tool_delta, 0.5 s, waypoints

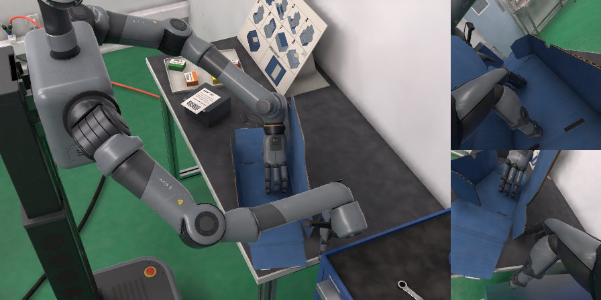R 238 1241 901, -16 98 -8, 17 10 98, 70, tips 17 -12 122, 29 105 124, 6 44 75, -13 40 67. L 111 1254 1150, 1 100 -3, -7 3 100, 96, tips 17 10 122, 29 -105 124, 6 -107 125, -18 -107 121. Base. Camera 1271, -1 70 71, 100 2 0

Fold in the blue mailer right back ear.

R517488507500500500501t500499501i500500500m500500501r500499500 L501501506500501500500t500496501i500498499m500501500r501501499 B500500501
